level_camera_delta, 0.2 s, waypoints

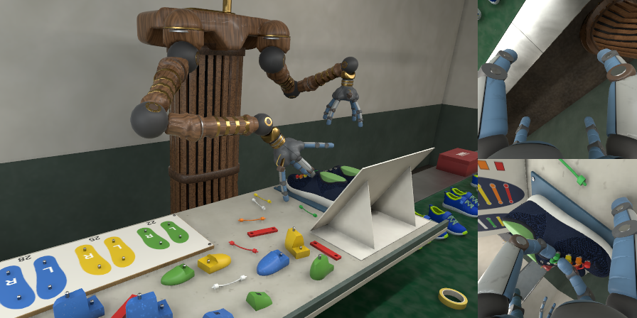R 294 455 1261, 71 70 11, -29 14 95, 13, tips 0 -18 163, 131 0 169, 0 15 160, -142 0 161. L 560 338 1800, 0 100 0, -79 0 -62, 195, tips 0 110 179, 110 0 179, 0 -110 179, -110 0 179. Base. Camera 557, 1 31 95, 100 -4 0

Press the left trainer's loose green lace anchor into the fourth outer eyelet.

R499503500501500499508t500499500i521500483m500507504r496500497 L500500499500500500500 B501501500
